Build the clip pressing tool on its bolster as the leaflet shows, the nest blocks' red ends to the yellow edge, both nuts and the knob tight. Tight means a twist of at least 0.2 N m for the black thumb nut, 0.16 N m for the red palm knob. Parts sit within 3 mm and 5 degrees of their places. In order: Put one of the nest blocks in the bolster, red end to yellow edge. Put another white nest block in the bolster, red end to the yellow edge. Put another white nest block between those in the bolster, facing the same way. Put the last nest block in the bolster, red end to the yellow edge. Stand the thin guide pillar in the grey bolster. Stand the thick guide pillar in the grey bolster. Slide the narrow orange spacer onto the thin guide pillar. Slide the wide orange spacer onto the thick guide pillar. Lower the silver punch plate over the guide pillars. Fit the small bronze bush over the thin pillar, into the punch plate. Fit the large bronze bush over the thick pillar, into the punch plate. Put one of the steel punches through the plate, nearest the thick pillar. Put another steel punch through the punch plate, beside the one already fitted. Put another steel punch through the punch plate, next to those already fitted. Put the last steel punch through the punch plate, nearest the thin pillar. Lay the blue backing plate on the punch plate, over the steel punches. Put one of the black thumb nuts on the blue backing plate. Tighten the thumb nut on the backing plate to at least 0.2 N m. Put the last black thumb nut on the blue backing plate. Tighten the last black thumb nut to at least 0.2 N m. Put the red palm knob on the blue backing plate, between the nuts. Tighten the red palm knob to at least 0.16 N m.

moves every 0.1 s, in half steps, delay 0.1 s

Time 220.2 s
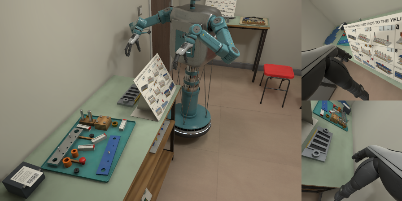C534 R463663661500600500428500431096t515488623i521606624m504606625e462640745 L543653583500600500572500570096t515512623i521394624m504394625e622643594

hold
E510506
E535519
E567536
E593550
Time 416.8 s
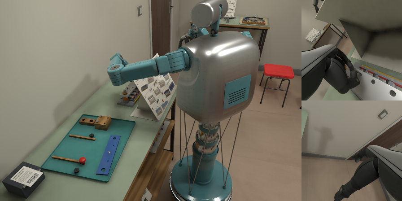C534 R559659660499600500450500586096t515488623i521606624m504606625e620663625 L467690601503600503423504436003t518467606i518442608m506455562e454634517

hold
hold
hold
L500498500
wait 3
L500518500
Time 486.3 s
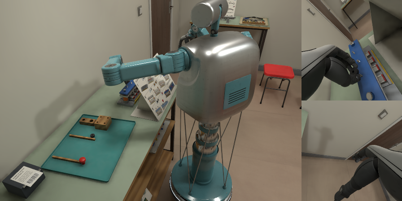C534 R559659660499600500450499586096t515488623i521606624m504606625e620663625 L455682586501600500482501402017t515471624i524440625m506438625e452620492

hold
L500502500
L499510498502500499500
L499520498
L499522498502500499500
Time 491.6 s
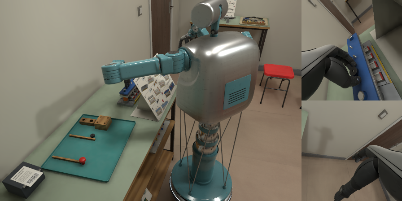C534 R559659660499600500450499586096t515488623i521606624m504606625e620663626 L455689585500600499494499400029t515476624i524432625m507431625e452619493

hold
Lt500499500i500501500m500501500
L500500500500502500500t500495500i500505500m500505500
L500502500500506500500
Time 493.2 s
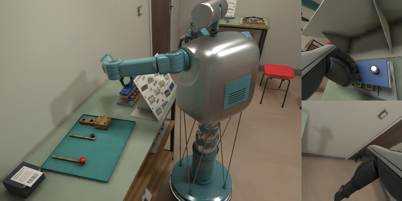C534 R559659660499600500450499586096t515488623i521606624m504606625e620663626 L455690585500600501403500477017t516469623i523437625m506437624e452626519

L503500500500606503500t499483494i499508497
L501498502500606503500
L501500502500606503500e527490565
L500500500500606503500
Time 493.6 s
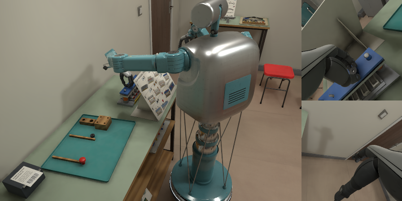C534 R559659660499600500450499586096t515488623i521606624m504606625e620663626 L455690585501600501414500551017t516469624i524438624m506437624e457626537

L500500500500604503500
L500500500498574504500
L500500500498534504500
L499500498500508503500
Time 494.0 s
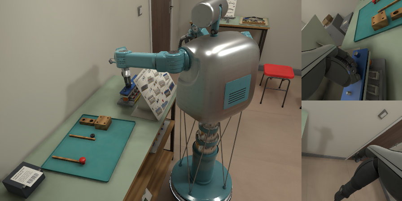C534 R559660660499600500450500586096t515488623i521606624m504606625e620663625 L455690585501600500466500594017t516469623i524438624m506437624e460624544

hold
Lt500484495i499507498m500506497
L500500500501498502500t500493498i499503499m500503499
L500498500501492502500t500501500i500499500m500499500
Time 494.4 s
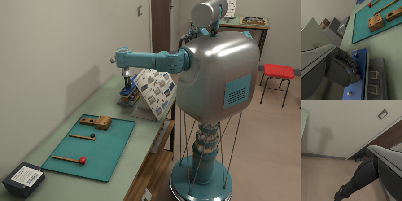C534 R559660660499600500450500586096t515488623i521606624m504606625e620663625 L455690585501600500469500595017t516469624i524438624m506437624e460624544

L498498501500462503500i500499500
L498500501498424501500t500501500i500498500m500498500e495504486
L499500498500400500500t500501500i500498500m500498500
L497500500501394502500t501501500i500498500m500498500
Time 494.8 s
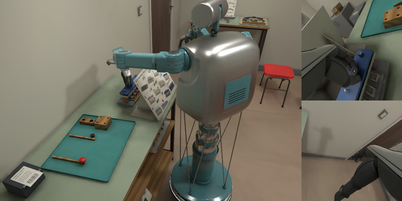C534 R559660660499600500450500586096t515488623i521606624m504606625e620663626 L455689586500600500436500577022t515472624i524435625m506435625e460624543

L499500498500394500500t501501500i500499500e473504435
L499500498500394500500m500499500
L497500500500392500500t500501500m500499500
L497500500500392500500t500501500
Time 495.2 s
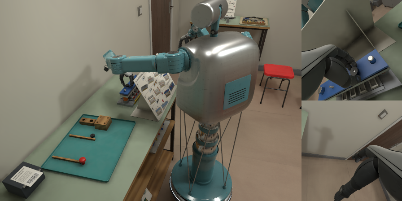C534 R559659660499600500450499586096t515488623i521606624m504606625e620663626 L455689585499600500400499509025t516474624i524434625m506433625e454625531

L499500498500392500500i500499500m500499500e483488394
L499500498503394500500i500498500
L499500498503398500500i500498501m500499501
L500500497502402499500
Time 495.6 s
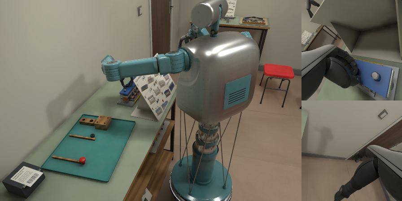C534 R559659660499600500450500586096t515488623i521606624m504606625e620663626 L455690586499600499423499436027t515474624i524433625m506432625e451624509

L500500497502410499500
L502500499503422500500e505482452
L503500500501430502500
L501498502503442500500
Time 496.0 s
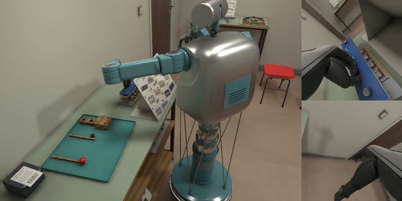C534 R559659660499600500450499586096t515488623i521606624m504606625e620663626 L455690585499600499482499402028t515474624i524432626m506432626e452620494

L501498502502468499500
hold
L500500500500498500500
hold
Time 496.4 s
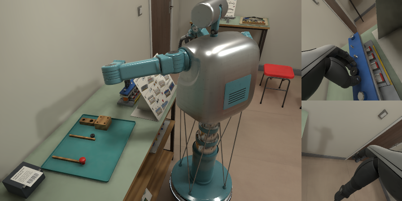C534 R559660660499600500450500586096t515488623i521606624m504606625e620663626 L455689586500600500496500400028t515474624i524432626m506432626e452620493

hold
L500500500500504500500t500497501i500505500m500505500
L500500500500508500500t500496501i500506500
L501500502500512500500t500496500
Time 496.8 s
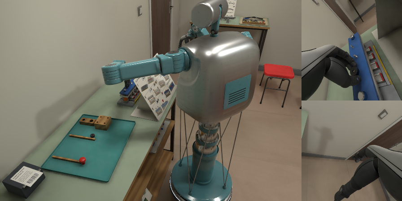C534 R559659660499600500450499586096t515488623i521606624m504606625e620663626 L455689585500600500495500400024t516473624i524434626m506434626e452620493

L500500500500518500500t500494499i499503499m500503499
L500502500500536500500t501485495i498507497m500506497
L500502500500556500500t501480493i498510496m500509496
L498500501500570500500t501483494i499509497m500507497
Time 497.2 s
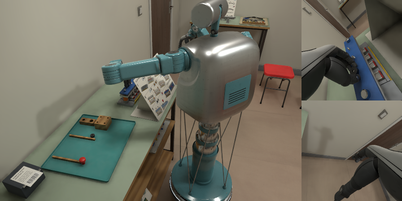C534 R559659660499600500450499586096t515488623i521606624m504606625e620663626 L455690585500600500468500405017t516470624i524437625m506438624e451621496

L500500500500586500500i499510498m500508498
L501500502500598500500t500483495m500508497
L501500502500604500500i498510497
L500500500500604500500t500485495i498508497m500507497
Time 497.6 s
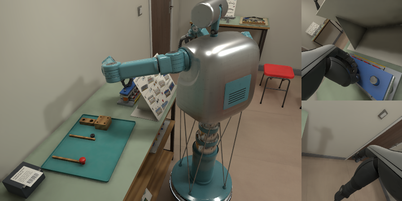C534 R559659660499600500450499586096t515488623i521606624m504606625e620663626 L455690585500600500421500439017t516470624i524437626m506438625e451624505

L502500499498604501500t499488497i499506498m500505498
L502500499500606503500t499490497i499505498m500504498e517500603
L500500500500606503500i499505499m500503499
L500500500500606503500t500491498i499504499e527492589
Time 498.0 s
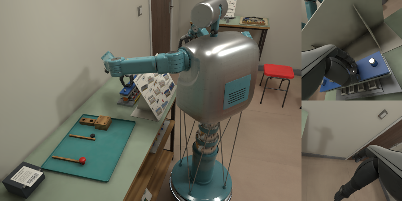C534 R559659660499600500450499586096t515488623i521606624m504606625e620663626 L455690585500600501401500511018t516471624i524437625m506438625e453626525

L500500500498604501500t500490498i499505499
L500500500498604504500
L500500500498606504500e519486540
L499498498500600503500t499491498i500504499m500502499
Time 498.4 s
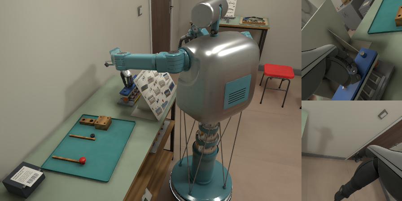C534 R559660660499600500450500586096t515488623i521606624m504606625e620663626 L455690585501600501436500577018t516471625i524437625m506438625e459625541

L500498500500562503500t499493498i500503499
L498500501500524503500t498494498m500501499
Lt498495498i499502499
Li499503499
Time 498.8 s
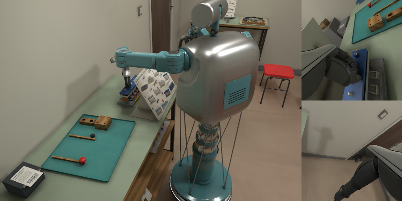C534 R559659660499600500450499586096t515488623i521606624m504606625e620663626 L455689585501600500470500595019t516471624i524437625m506437625e460623544

Lt499495499
L500498500500496500500t500498500i500501500m500501500
L500498500500486500500t500501500i501500500m500499500
L500500500500450500500t500501500i500499500
L500500500500414500500t500502500i500498500m500498500
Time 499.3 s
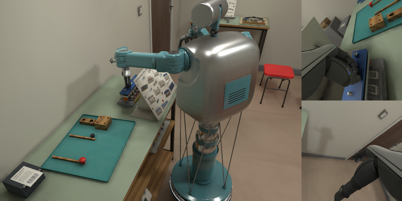C534 R559659660499600500450499586096t515488623i521606624m504606625e620663626 L455689585500600500465500594021t515472624i524436626m506436625e460624544

L500500500500398500500t500502500i500497500m500497500e484506464
L499500498500394500500t501503500i500497500m500497500
L499500498500394500500i500497500
L499502498500394500500t500501500m500498500e473500414
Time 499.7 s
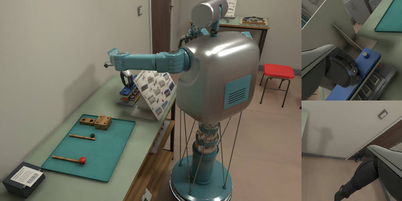C534 R559660660499600500450500586096t515488623i521606624m504606625e620663626 L455689585500600500413500550026t515474624i525433626m506433625e457625538

L500500500502394499500
L500500500502392499500
L499500498502392499500i499500500
L499500498502394499500e491480398
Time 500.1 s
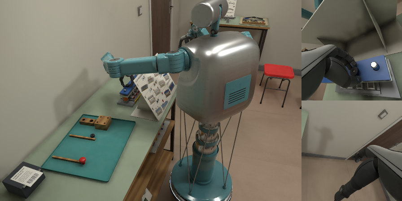C534 R559660660499600500450500586096t515488623i521606624m504606625e620663625 L455690586499600499407499464029t515475624i524431626m506431625e451625513

L499500498503400500500
L500500500501406502500
L502500499502414499500
L502498499502424499500
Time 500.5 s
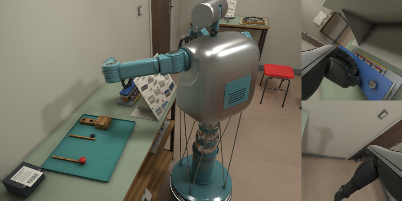C534 R559659660499600500450500586096t515488623i521606624m504606625e620663626 L454690585499600499447498415029t515475624i523431626m506431625e451622500

L502498499502430499500
L501498502503450500500
L501498502503476500500
hold
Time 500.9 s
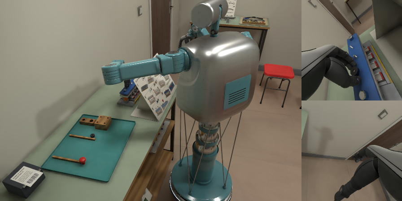C534 R559659660499600500450499586096t515488623i521606624m504606625e620663626 L455689586500600500494500400029t515475624i523431626m506431625e452620493

hold
Li500501500
L500500500500504500500t500495500i500505500m500504500
L500500500500508500500i500505500
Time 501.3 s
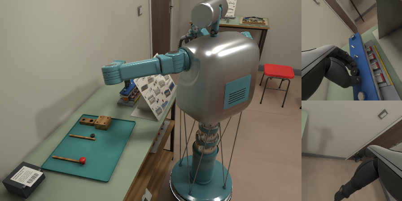C534 R559659660499600500450499586096t515488623i521606624m504606625e620663626 L455689586500600500496500400029t515475624i523432626m506431625e452620493

L500500500500512500500t500495500i500504500m500504500
L500502500500518500500t500497499i500502499m500500499
L500502500499536498500t501487496i499507498m500504498
L500502500497556500500t502477492i499511496m500509496
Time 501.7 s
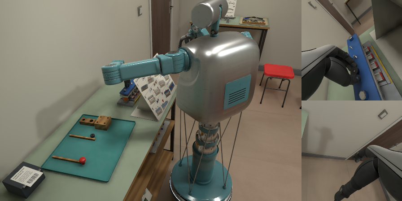C534 R559659660499600500450499586096t515488623i521606624m504606625e620663626 L455689585500600500484500401021t516471624i524435625m506435624e452620494

L500500500500570500500t502474490i498514495m499511496
L501500502500586500500
L501500502500598500500t502475490i498515495m500510496
L501500502500604500500t501476491
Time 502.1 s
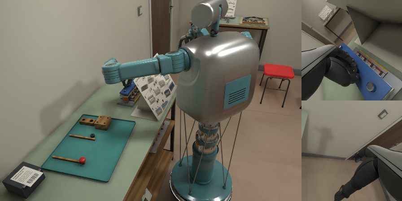C534 R559659660499600500450499586096t515488623i521606624m504606625e620663626 L455690585500600499441499419017t516468623i524436625m505438624e451622501

L503500500500604500500t501478492i498514496m500509497
L502500499500606500500t501480493i497512496m500508497
L502500499500606500500t501482494i498511497m500507498e519500602
L500500500500606503500t500485495i498509497m500505498
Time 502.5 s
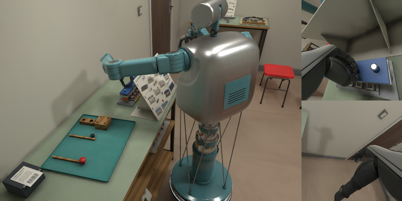C534 R559659660499600500450499586096t515488623i521606624m504606625e620663626 L455689585501600501400501492017t516469624i524437625m506438624e453626525

L500500500498604504500t500486496
L500500500498604504500t500488497i498508498m500504499e528490576
L499500498500606503500t500488497i499507498m500503499
L499500498500606503500
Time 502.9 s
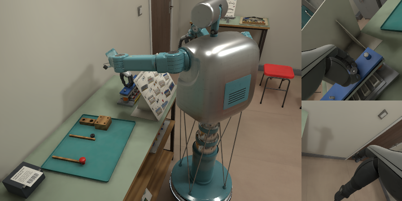C534 R559659660499600500450499586096t515488623i521606624m504606625e620663626 L455689585501600501417500556018t516470624i524437625m506438624e457626538

L499500498500598503500
L497500500498562504500t500489497i499506498m500502499
L497500500498524504500
hold
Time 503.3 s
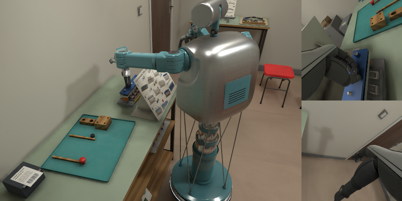C534 R559660660499600500450500586096t515488623i521606624m504606625e620663626 L455689585501600500467500595018t516470624i524437625m506437624e460624544

Lm500503499
Lt500491498i499505499
L499500498500496500500t500497500i500502500m500501500
L500500500500486500500t500501500i500499500m500499500e500494500
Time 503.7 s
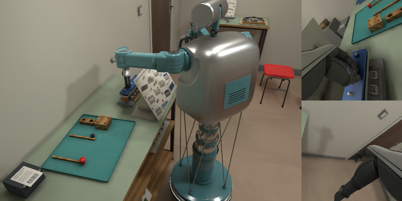C534 R559659660499600500450499586096t515488623i521606624m504606625e620663626 L455689585500600500469500595019t515470624i524437625m506437624e460624544

L499502498500450500500t500501500i500499500
L500502500500414500500t501501500i500498500m500498500
L500502500500398500500t501502500i500497500m500497500
L499500498502394499500t501502500m500497500e476504446
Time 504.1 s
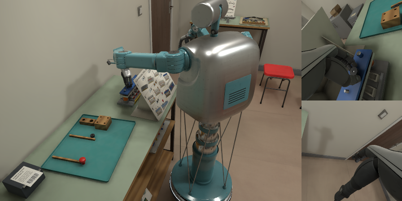C534 R559660660499600500450499586096t515488623i521606624m504606625e620663626 L455690585500600500438500579023t515473625i524435625m506435625e459625543

L499498498502394499500i500498500m500498500
L499498498500394500500m500499500
L500500500500394500500t500501500i500499500
L500500500502394499500m500499501e478492398
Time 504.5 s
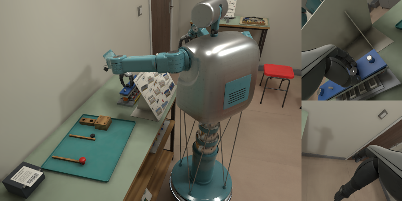C534 R559659660499600500450500586096t515488623i521606624m504606625e620663625 L455690585499600500401499512027t516474625i524432626m506433625e454626529

L502498499502394499500
L502498499503394500500
L503500500503400500500
L502500499503406500500
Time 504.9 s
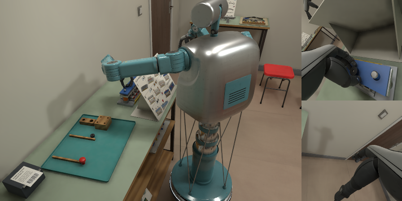C534 R559659660499600500450500586096t515488623i521606624m504606625e620663625 L455689585499600499428499431029t516475625i524432626m506431626e451623503

L502500499502414499500
L503500500502424499500
L503500500502432499500
L503500500503450500500e501486484
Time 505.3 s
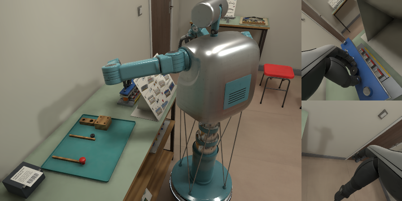C534 R559659660499600500450500586096t515488623i521606624m504606625e620663625 L455690585500600499480499402029t516475625i524432626m506431626e452621494

L501498502503476500500
hold
hold
Lt499499500i500501500m500501500
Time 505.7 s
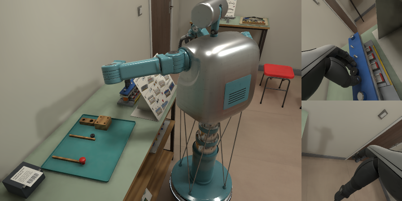C534 R559659660499600500450499586096t515488623i521606624m504606625e620663626 L455690585500600500496500400029t516475625i524432626m506431626e452619493

L500500500500504500500t500497500i500503500m500503500
L500500500500508500500t500489497i499506499m500505498
L498500501500512500500t500497500i500502500m500502500
L498500501500516500500t500493498i499503499m500503499
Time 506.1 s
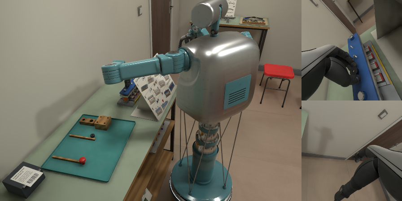C534 R559659660499600500450499586096t515488623i521606624m504606625e620663626 L455690585500600500492500400021t516471624i524435625m506435625e452619493

L500500500500536500500t501481494i499509497m500509497
L500502500500558500500t503469487i498515495m499515494
L498500501500570500500t503469487i498515495m499514494
L500500503500584500500t502471488e496524552
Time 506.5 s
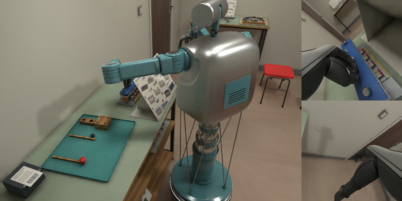C534 R559659660499600500450499586096t515488623i521606624m504606625e620663626 L455690585500600500456500410017t517469623i524437625m506437625e451621497

L500500503500598500500t501473489
L501500502500604500500t500476491i498512496m500511495
L501500502500606500500t500479492i498510497m500510496
L501500502498606501500t499481494i499509498m500508497
